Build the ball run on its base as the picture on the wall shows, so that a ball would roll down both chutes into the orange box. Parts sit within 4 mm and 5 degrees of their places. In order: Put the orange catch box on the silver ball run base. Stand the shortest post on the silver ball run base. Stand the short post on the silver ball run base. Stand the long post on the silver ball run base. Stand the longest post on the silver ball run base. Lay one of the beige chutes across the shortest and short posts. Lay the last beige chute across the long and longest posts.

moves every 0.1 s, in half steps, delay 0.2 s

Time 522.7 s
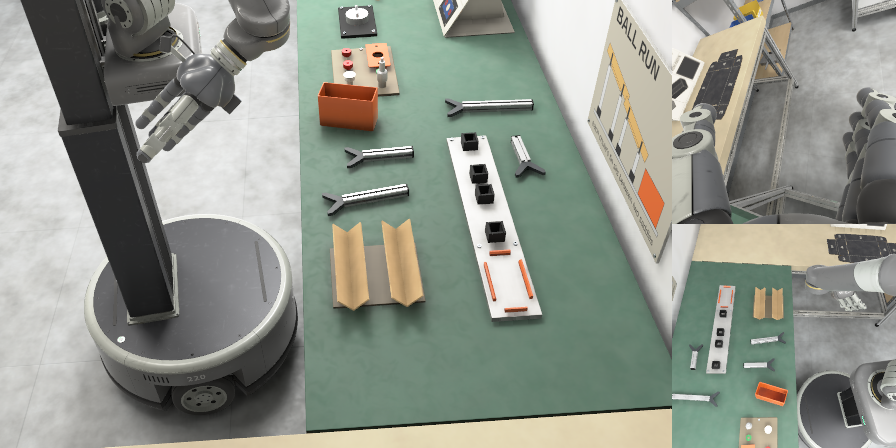C544 R414695505428556459484544588152t500408676i530590678m500590678r470590678e417592592

hold
Ri500503499r500503499
Ri500513494r500513494
Ri500520490r500520490
Ri500527483r500527483
Ri500521485r500521485
Ri500513490r500513490
Ri500507494r500507494
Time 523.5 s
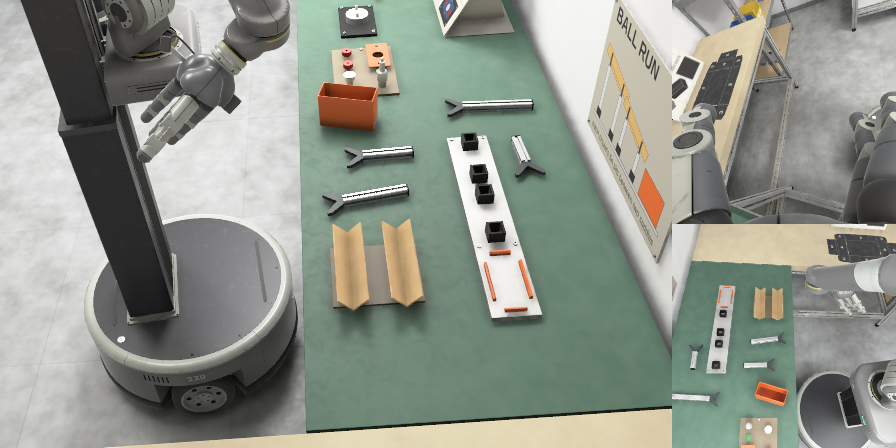C544 R414695505428556459484544588152t500407676i530615665m500590678r470615665e417592592

hold
Rt500501500m500499500
R506498507496504499500t500509500m500491500
R513496516489508498500t500512500i500502498m500488500r500502498
R524496528483514497500t500511499m500489499
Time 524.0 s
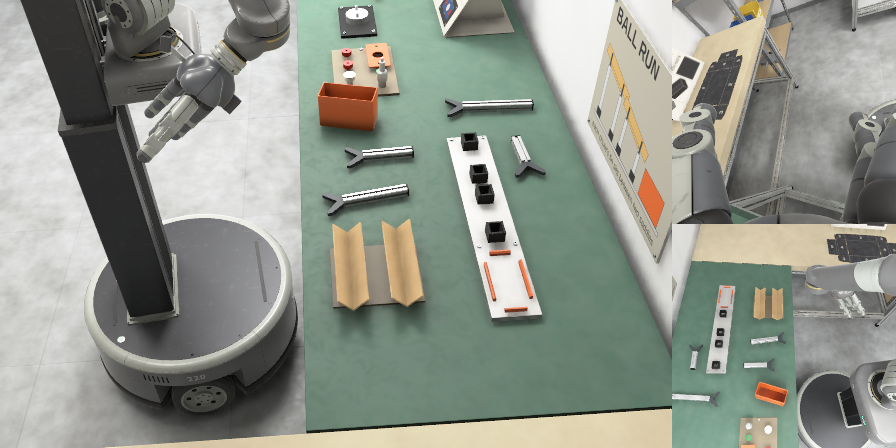C544 R414695505428556459484544588152t500408676i530622659m500589678r470622659e417592592

R532494538477520497500t500509499m500490499
R540494545473522497500t500507500m500489500
R541494549473524497500t500507500m500488500
R543494550473524496500t500507500m500488500
R544496552473524496500t500507500m500488500
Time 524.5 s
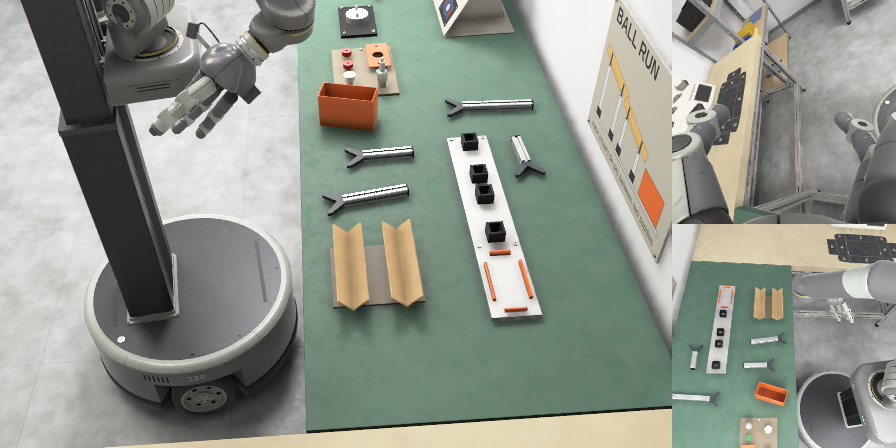C544 R423694515423550460500562579122t500424676i530622660m500569678r470622660e422593594

R544498554473526497500t500508500m500495500
R544500554471526498500t500508499m500495500
R544502556471524496500t500509500
R545500558473524496500t500509500
R545502558473526496500t500504501i500502498m500489500r500502498
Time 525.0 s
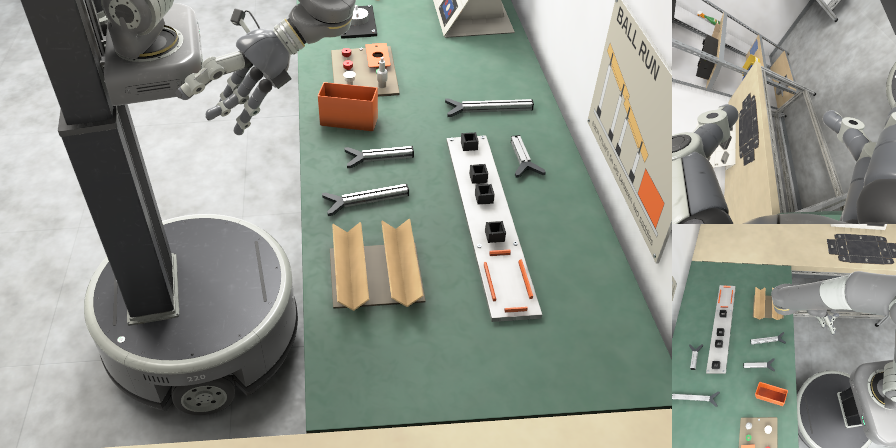C544 R435693530417543466519580556098t500435676i530622660m500557678r470622660e431597596

R545504558473526496500t500501500i500503497m500499500r500503497
R547506558473524496500t500502499m500502500
R547506560471524498500t500503499i500505496r500505496
R547508560471526498500
R547510560473526496500t500501500i500503497r500503497
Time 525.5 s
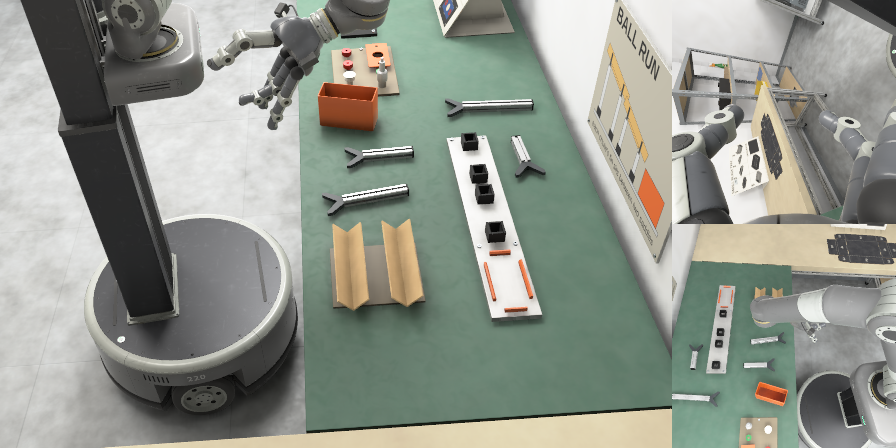C544 R446693545412540474532590530089t500440676i530621660m500552678r470621660e441602600

R545510560473524496500
R545510560473524496500
R547514560473526496500
R547516558473526496500e533528510
R546516556473524496500e531528510
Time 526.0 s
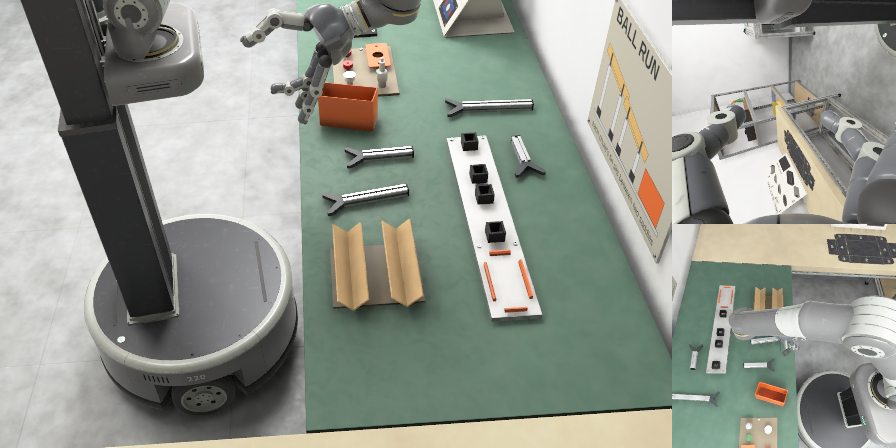C544 R461696564408537485539592492089t500442676i530625657m500554678r470625657e452609605

R546516556473524496500
R546518556473526496500
R546520554473526496500
R546522552471524496500
R545522550471524496500
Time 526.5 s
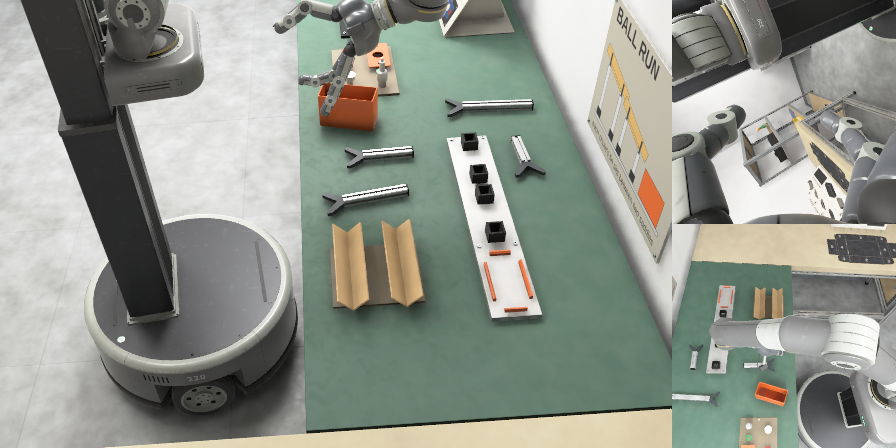C544 R474701580408539496536583458089t500443676i530625657m500554678r470625657e461617609

R543524548472524494500
R542526544472524494500
R540526543473526496500
R539528539473526496500
R536528535472524494500
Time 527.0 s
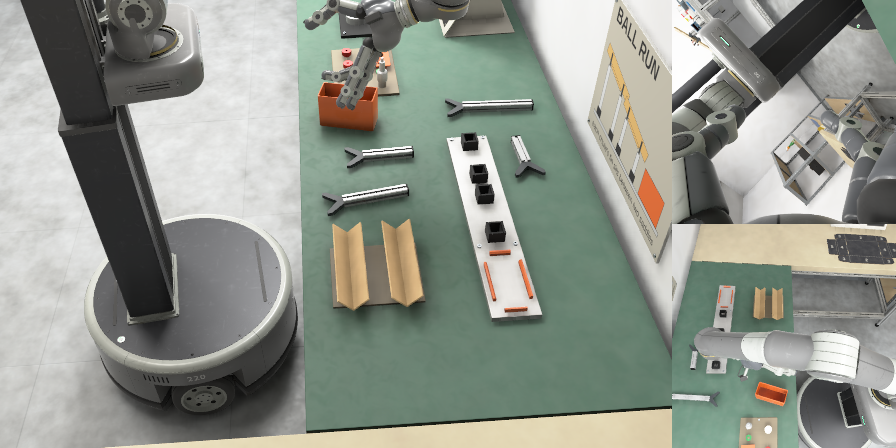C544 R486708594410543506527566429088t500443676i530625657m500554678r470625657e468625615

R536530533472524494500
R533532532472524494500
R530534528473524496500
R525536523473524496500
R523538520470524494500
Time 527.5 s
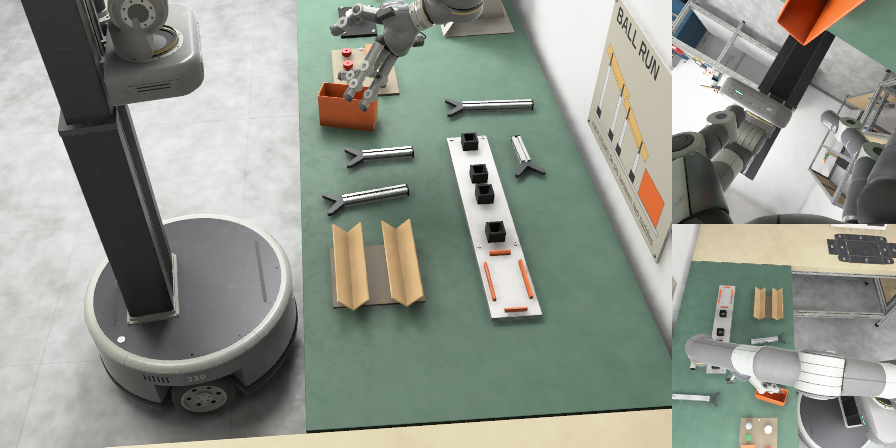C544 R496717604414549514510542410089t500443676i530625657m500554678r470625657e473634621

R520538518470524494500
R517540515472524494500
R514540509472524494500
R509538506472522494500
R503534505478518494500e501536545
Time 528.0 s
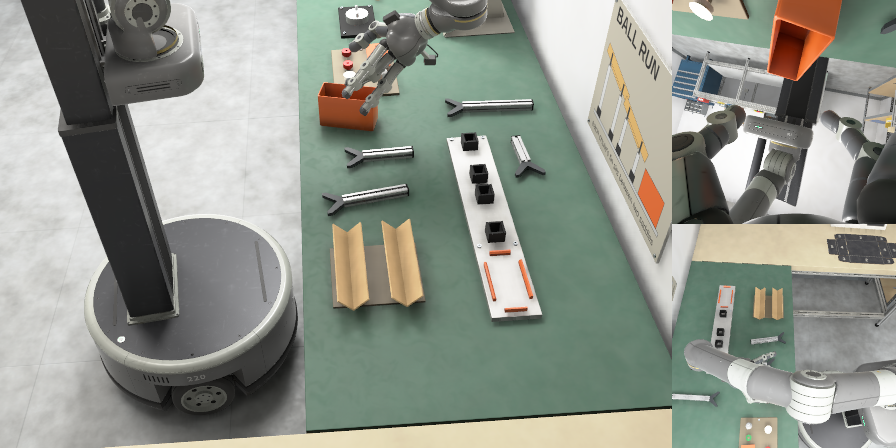C544 R502728609420557518489516402089t500443676i530625657m500554678r470625657e476644632

R501526504483514497500e501530535
R500516500489508498500e500518520
Re500506508
hold
hold
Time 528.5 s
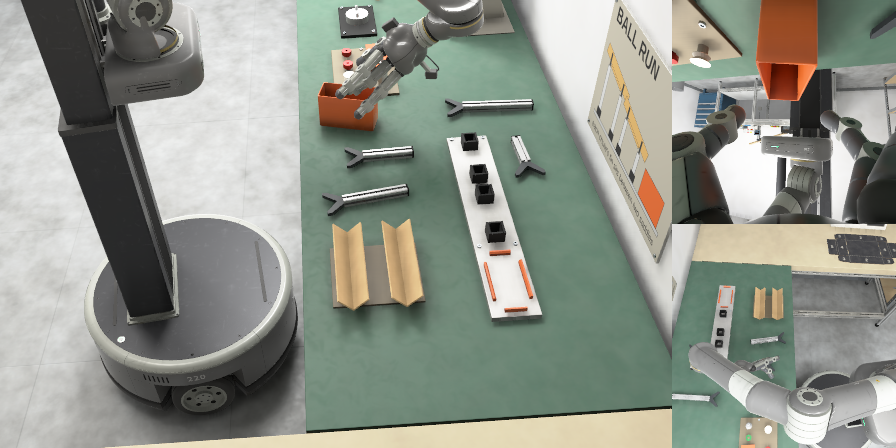C544 R503735610424563519476500403089t500443676i530625657m500554678r470625657e477652641

R500504500t500501500m500499500
R495520503t500505500m500495500
R489536504
R485544505t500505500m500495500
R486544503t500505500m500495500
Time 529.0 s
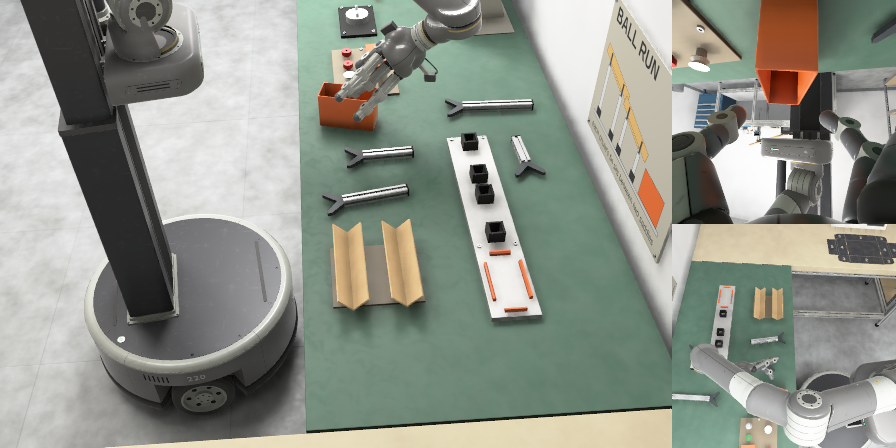C544 R502738610424563519476500403084t500445676i530625657m500552678r470625657e477654642

R488540502t500505500m500495500
R488532502t500505500m500495500
R490524502t500505500m500495500
R494518501t500505500m500495500
R498510500t500505500m500495500
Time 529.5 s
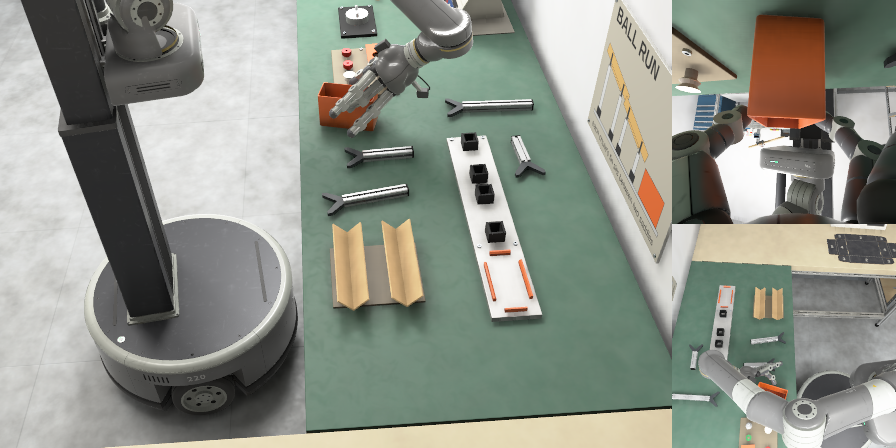C544 R499749611424563519476500403070t500451676i530625657m500545678r470625657e477661647

R498502500t500505500m500495500
Rt500505500m500495500
Rt500505500m500495500
Rt500505500m500495500
Ri500499501m500494499r500499501
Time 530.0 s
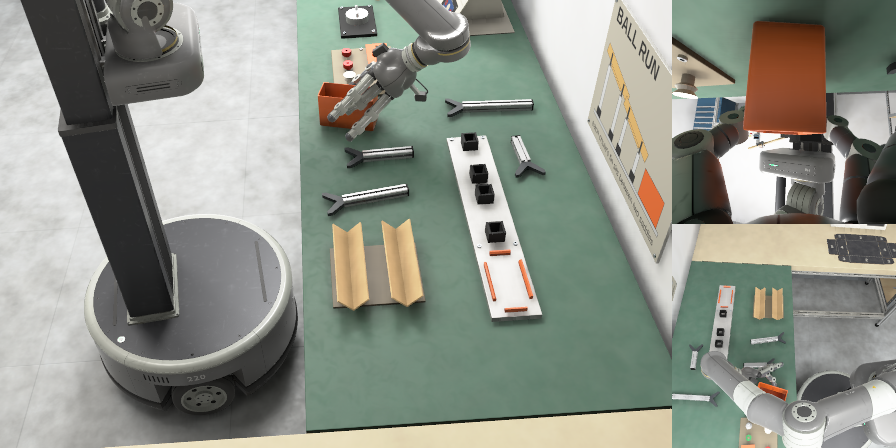C544 R498750611424563519476500403056t500459676i530625657m500538678r470625657e477663648

Rt500512498i500494505m500480495r500494505
Rt500520494i500493506m500468489r500493506
Rt500523493i500492506m500465487r500492506
Rt500525493i500492506m500464487r500492506
R500496500i500492506r500492506
R500478500i500492505r500492505e496490503
R500460500500498500500i500492505r500492505
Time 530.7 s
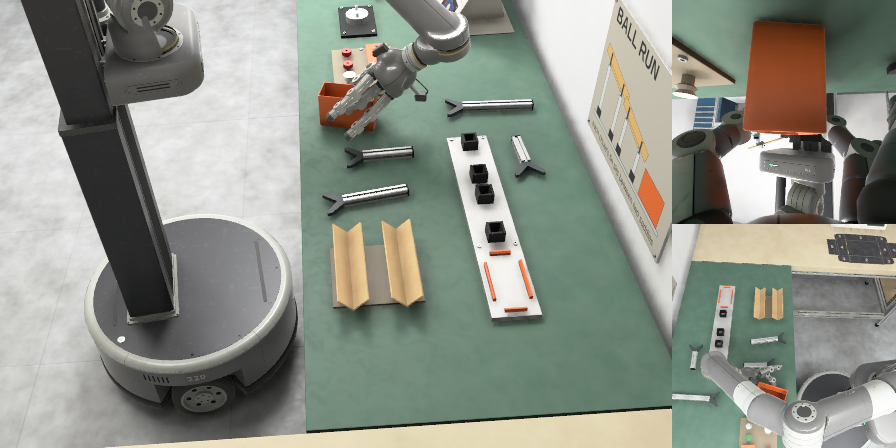C544 R498750611424563519476500403051t500461675i530617663m500536678r470617663e477663648

R502454498500486500500i500492505r500492505
R503458493500472500500i500492505r500492505
R506468489500464500500i500492504r500492504
R507476484500464502500i500493503r500493503
R511480473500464502500
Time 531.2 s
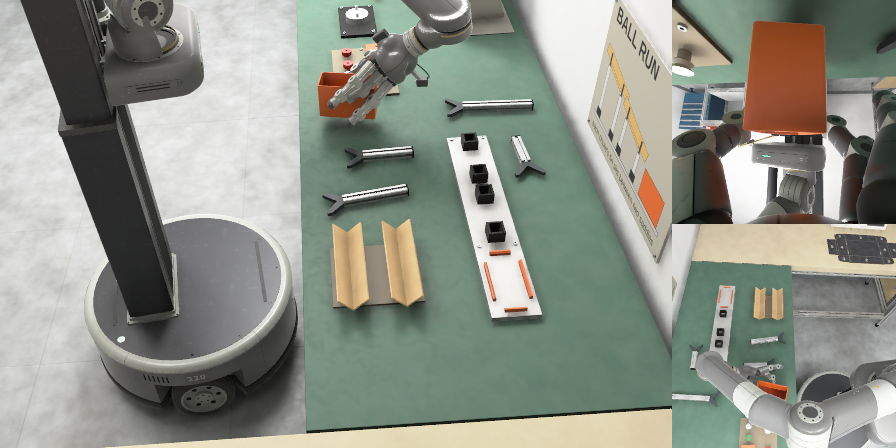C544 R499741610423563510487500401051t500461675i530603672m500536678r470603672e475656649

R513480465500464500500i500497502r500497502
R516480458500464500500
R518482449498462500500
R523484442498462500500e496500509
R526484437500464500500e497502507
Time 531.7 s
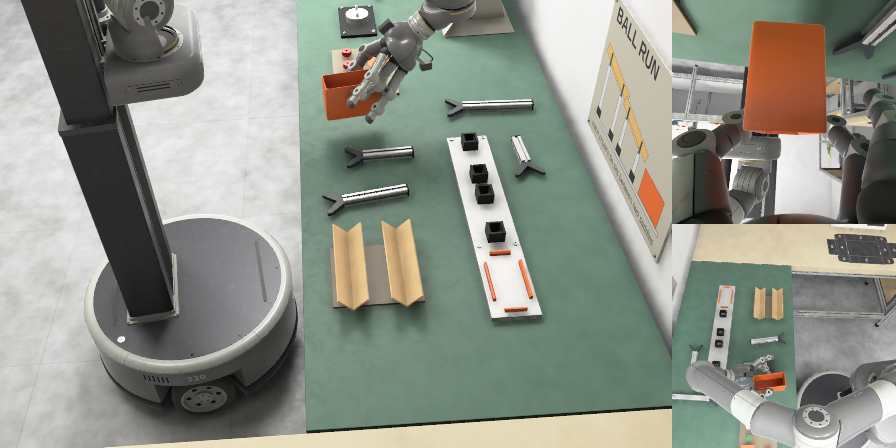C544 R502735602424563484521501402051t500461675i530596676m500536678r470596676e472652651

R530484428500464500500
R535486421498464500500
R538486417498462500500
R541488414500462500500
R544488409500466498500
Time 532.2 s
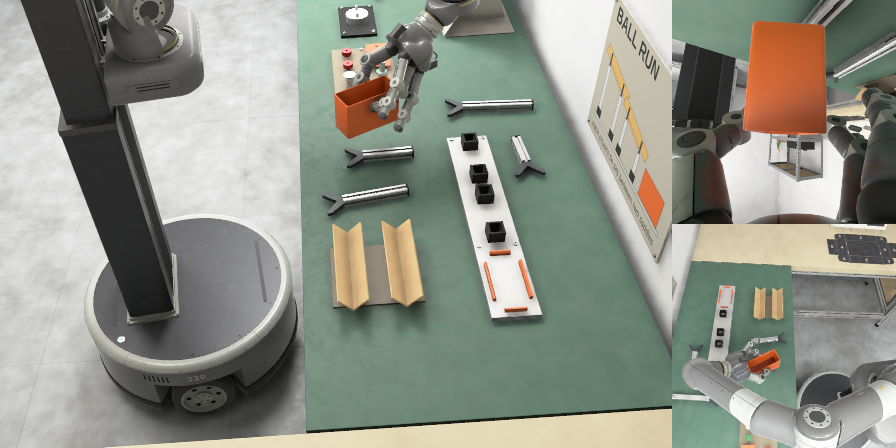C544 R510731582434562459553501415051t500461675i530595677m500536678r470595677e473652651

R548492408500468498500
R548494408500468498500
R549494410498468498500
R551494410498470498500
R551498410500472498500
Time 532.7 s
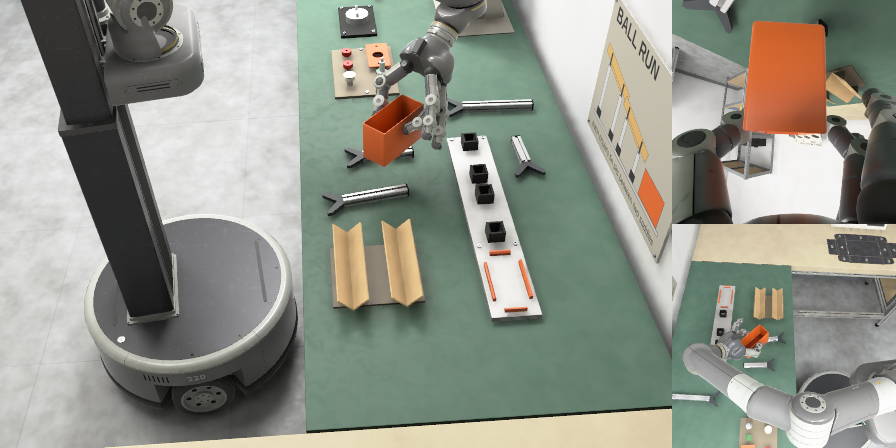C544 R523729557450563440577501436051t500461675i530595677m500536678r470595677e476652643

R553500409500474498500e516512458
R553500411500474498500
R555500413500474498500
R553502411500474498500
R553506411500476500500
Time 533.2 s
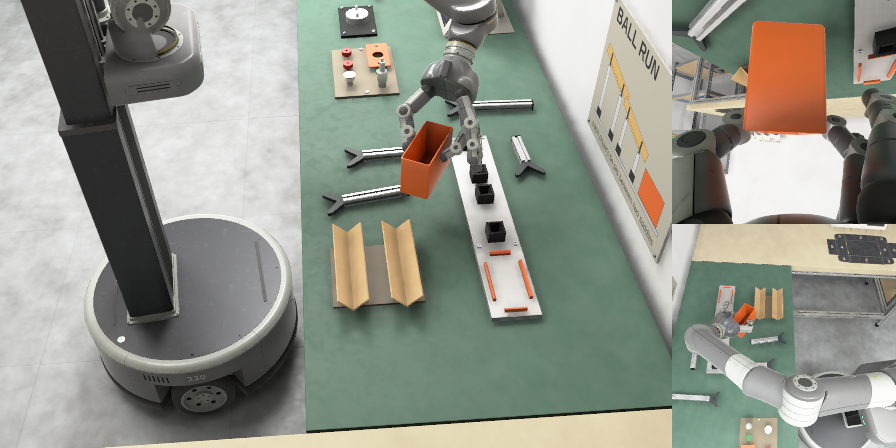C544 R537728532466562429591501458051t500461675i530595677m500536678r470595677e481655631

R555508411500478498500
R555510411500478498500
R553512411500478498500
R553516411500478498500
R551522412500478498500
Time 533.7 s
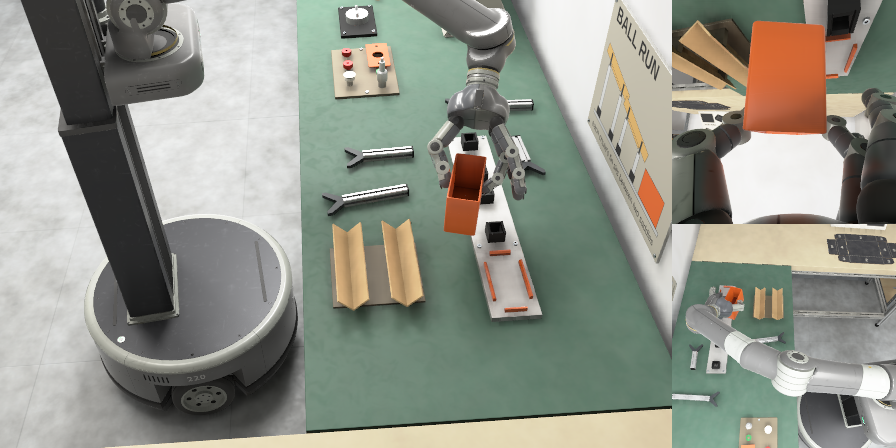C544 R553729508482562424598502478051t500461675i530595677m500536678r470595677e485661612

R547530414500478498500
R543538424500478498500
R530540447500480498500
R517536472502484498500
R507520492
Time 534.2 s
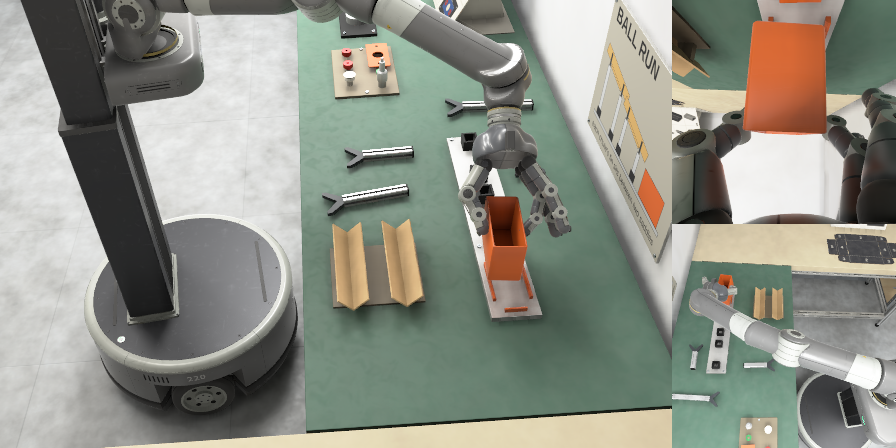C544 R567736485497562421600502497051t500461675i530595677m500536678r470595677e485675588

R502508498
hold
hold
R498508500500498498500
R498520498
